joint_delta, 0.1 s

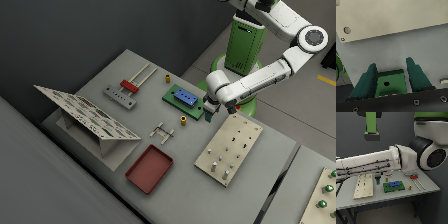R joints -88 79 112 115 -70 -76 58, 631 168 90, 0 0 -100, 100 0 0, 55. Torso joints 534. Base. Camera 1148 389 993, -39 -37 -85, -61 79 -6

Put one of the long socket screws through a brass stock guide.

R472512492435470520597473 B500500500
